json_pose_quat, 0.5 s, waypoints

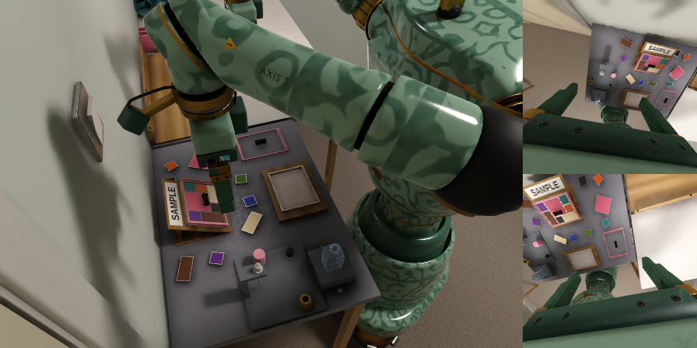R 433 -196 320, 0 0 -100, 0 -100 0, 110. L 541 175 362, 0 0 -100, 0 -100 0, 110. Base. Camera 545 522 746, -12 -64 -76, -97 23 -5
{"right": {"position": [0.433, -0.196, 0.320], "rotation": [0.000, 1.000, 0.000, -0.001], "gripper": 0.110}, "left": {"position": [0.541, 0.175, 0.362], "rotation": [0.000, 1.000, 0.000, 0.001], "gripper": 0.110}, "base": [0.000, 0.000, 0.000]}

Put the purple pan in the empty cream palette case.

{"base": [0.017, -0.011, 0.036]}
